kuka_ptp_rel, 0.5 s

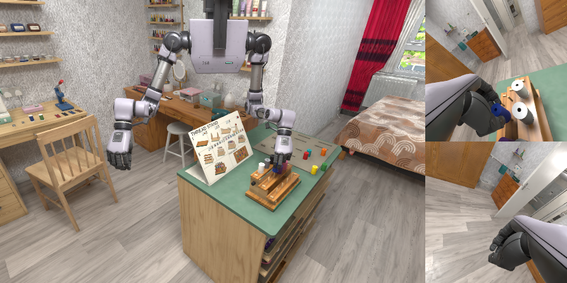R joints 11 25 104 18 -78 14, 530 -409 1007, 0 0 -100, 99 -14 0, 3, tips 15 37 125, 21 56 125, 5 55 125, -12 57 122, -30 57 109. L joints -4 0 112 13 -74 -20, 449 235 912, 0 0 -100, -94 35 0, 21, tips 15 -29 124, 22 -65 125, 5 -66 125, -12 -42 58, -28 -40 52. Torso joints 733. Base. Camera 1251 -177 1510, -86 11 -49, 12 99 2

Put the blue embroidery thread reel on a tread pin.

R: GRIP(4.0)
L: PTP_REL {A1 -0.92, A2 -0.13, A3 -2.35, A4 0.26, A5 3.64, A6 -0.93}
L: GRIP(6.5)
